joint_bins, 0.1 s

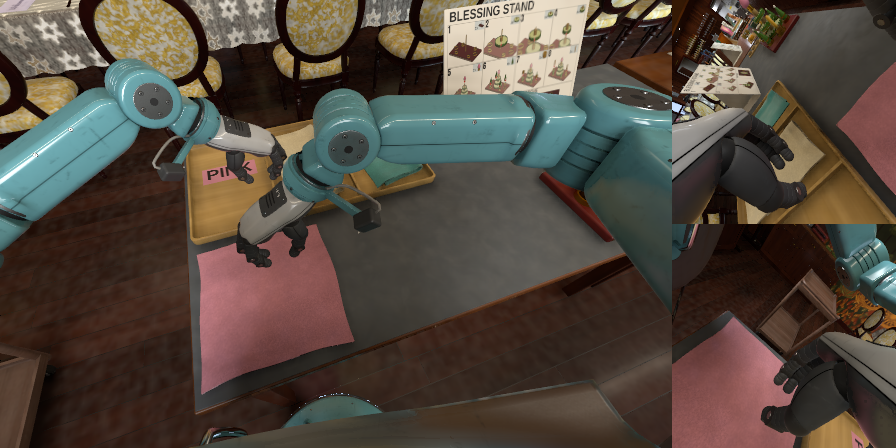R joints 89 23 -87 110 88 -56 -14, 379 47 123, 1 0 -100, -14 99 0, 28, tips 15 25 124, 21 68 126, 4 68 125. L joints 74 32 -62 92 77 -66 -29, 556 78 122, 17 4 -98, -21 98 0, 28, tips 15 -25 124, 21 -69 125, 4 -68 125. Torso joints 265. Base. Head -8 55. Camera 157 -10 509, 57 -8 -82, -14 -99 0

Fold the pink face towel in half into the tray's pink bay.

127 127 127 131 124 129 132 109 128 125 128 128 131 128 128 131 128 126 130 128 132 127 129 129 110 128 131 128 128 125 128 128 125 128 128 128 128 128 128 128
